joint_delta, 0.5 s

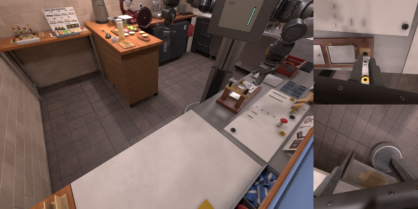R joints 120 51 -125 125 -71 9 -135, 431 -351 1186, 0 0 -100, -91 -42 0, 110. L joints 104 45 -116 133 -72 -4 60, 393 290 1119, 1 0 -100, 90 -43 1, 14. Torso joints 940. Base. Camera 1270 210 1580, -56 -43 -71, -62 79 0

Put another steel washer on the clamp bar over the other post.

R501501500502500500500500 L494431483522528480583486 B500500500
